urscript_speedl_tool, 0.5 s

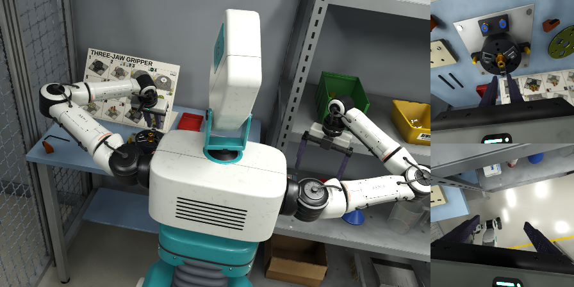R 448 787 997, 0 100 0, 88 0 -47, 128. L -143 846 1273, 8 89 45, -98 0 18, 26. Base. Camera 969, 7 58 81, 99 -12 0

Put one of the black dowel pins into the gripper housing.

speedl(in_tool([0.000, 0.000, 0.000, 0.00, 0.00, 0.00]), a=5) # right
rq_move(0) # right
speedl(in_tool([0.048, -0.199, -0.006, 0.18, 0.30, 0.67]), a=5) # left
rq_move(207) # left
set_base([0.000, 0.000, 0.000])
